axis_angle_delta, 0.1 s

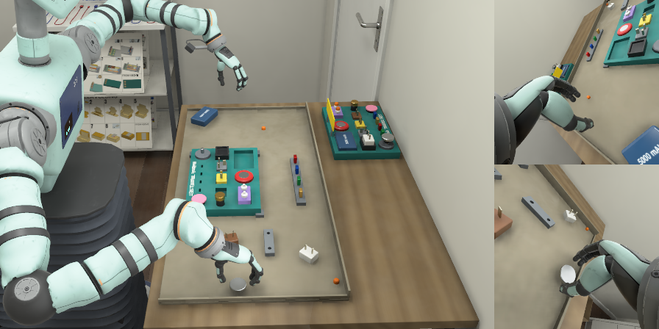R 499 -338 842, -1 0 -100, 100 0 0, 49, tips 12 9 104, 18 70 105, 3 70 105. L 485 341 946, 0 0 -100, -85 53 0, 47, tips 12 -9 104, 18 -69 105, 3 -69 105. Base. Camera 514 -1069 1670, 1 81 -59, 100 -2 -1

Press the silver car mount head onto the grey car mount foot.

right position: 0.0 0.1 0.0; gripper: 4.8; thumb: 0.0 0.0 0.0; index: 0.0 0.0 0.0; middle: 0.0 0.0 0.0
left position: 0.0 0.0 0.0; gripper: 4.8; thumb: 0.0 0.1 0.0; index: 0.0 0.0 0.0; middle: 0.0 0.0 0.0
base: 0.0 0.0 0.0
